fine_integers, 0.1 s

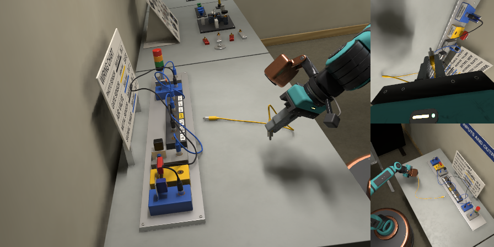R 586 13 129, 61 -41 -68, 79 26 55, 13. Camera 1005 703 627, -24 -83 -50, -93 35 -14
58642,1320,12891,15305,17431,1218,1254

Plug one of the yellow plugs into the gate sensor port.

60600,2320,12661,12949,18529,462,39
